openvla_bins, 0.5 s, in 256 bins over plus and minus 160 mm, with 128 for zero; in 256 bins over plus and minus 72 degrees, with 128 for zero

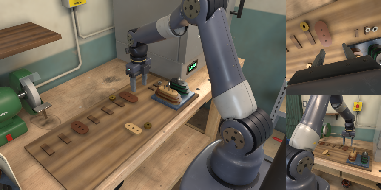R -17 -41 1039, 1 82 58, 65 -44 62, 59. Base. Camera 1536, 0 -82 -58

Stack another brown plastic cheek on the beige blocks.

94 147 147 128 128 128 137 128 128 128
